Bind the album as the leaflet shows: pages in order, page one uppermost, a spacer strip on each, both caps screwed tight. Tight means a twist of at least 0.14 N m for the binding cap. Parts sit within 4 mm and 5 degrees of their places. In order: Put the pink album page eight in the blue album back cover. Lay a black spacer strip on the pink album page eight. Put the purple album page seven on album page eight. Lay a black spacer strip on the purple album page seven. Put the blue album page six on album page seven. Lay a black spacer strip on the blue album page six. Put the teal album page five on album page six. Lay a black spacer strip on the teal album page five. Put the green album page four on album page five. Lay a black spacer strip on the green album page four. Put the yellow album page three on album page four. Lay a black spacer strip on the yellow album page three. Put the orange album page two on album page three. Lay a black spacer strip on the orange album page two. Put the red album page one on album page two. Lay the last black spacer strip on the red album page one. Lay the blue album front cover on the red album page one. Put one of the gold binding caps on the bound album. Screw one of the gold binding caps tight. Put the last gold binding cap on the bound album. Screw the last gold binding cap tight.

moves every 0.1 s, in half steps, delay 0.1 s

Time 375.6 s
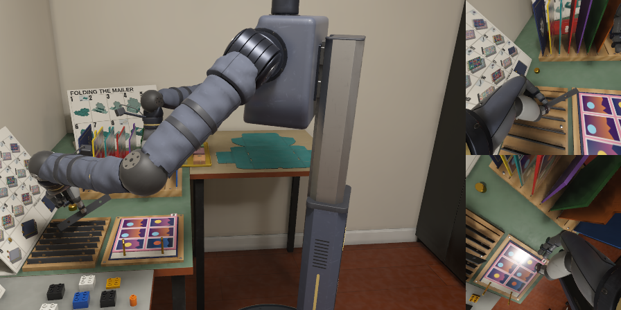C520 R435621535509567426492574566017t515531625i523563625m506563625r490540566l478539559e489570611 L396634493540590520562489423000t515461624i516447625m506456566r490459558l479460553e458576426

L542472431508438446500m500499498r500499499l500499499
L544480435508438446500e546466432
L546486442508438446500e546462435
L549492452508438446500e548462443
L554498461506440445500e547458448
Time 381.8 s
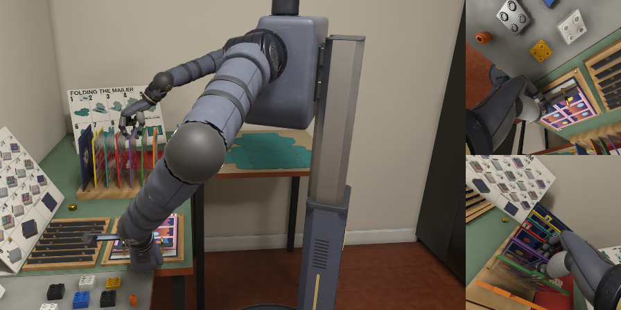C520 R411608584494600499401494488014t515532624i523561626m506561626r490540566l478539560e498542638 L443648468488529595487405528000t515461624i516447625m506455563r490458556l478459551e486552391

L500506500491500498500
L500506500490500500500e488494503
L500504500490500500500
L499502502493500500500
L502502501
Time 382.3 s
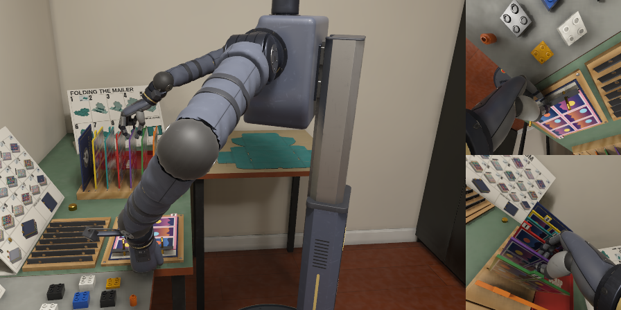C520 R411607584494600499401494488014t515532624i523561626m506561626r490540566l478539560e498541638 L443650468488538592486408536000t515461624i516447625m506455563r490458556l478459551e483551392

hold
hold
L500500500
Rt500505500i500495500m500495500 Lt501494498i501505498r500499499
Ri500494500m500494500 Lt500498499i500502499r500499500
Rt500505500i500494500m500494500 Lt500501500i500499500r500501500
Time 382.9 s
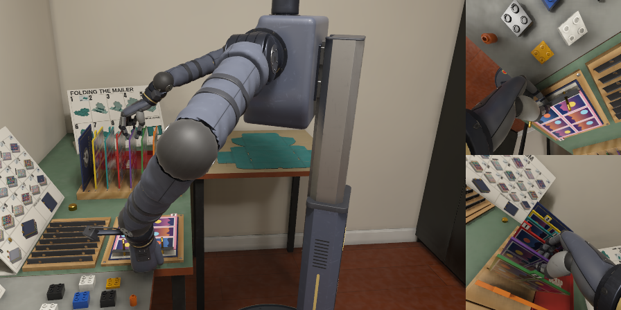C520 R411608584494600499401494488009t515535625i524559626m506559626r490540566l478539560e498542638 L443650468488539591486408537000t515461624i517447625m506455563r490457556l478459551e483551392

Rt500505500i500494500m500494500 Lt500502500i500498500r500501500
Rt500503500i500495500m500495500 Lt500503500i500498500
Rt500506498i499497498m500497498r500500499l500500499 Lt500502500
Rt501512495i499496497m500496496r500500497l501500497 Lt500501500i499498500m500500501r500500501
Rt502516494i498494497m500494496 Lm500500502r500500502l500501501
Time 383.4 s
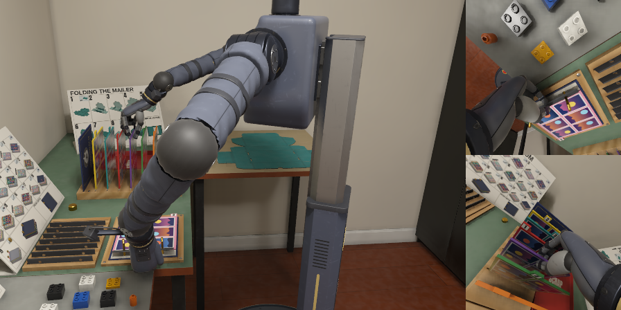C520 R411608584494600499401494488001t515537625i524554626m506554626r490540566l478539559e498541638 L443650468488539591486408537000t515464624i516445625m506455563r490458556l478459551e483551392

Rr500500497l501501497 Li499498500
Ri498492497r500500497l501501497 L501500498i499497500m500501501l500500501
Rm499493496r500500497 L501500496
Rr500500497l500500498 L502498484
R500496500 L503494470499504502500i499497501
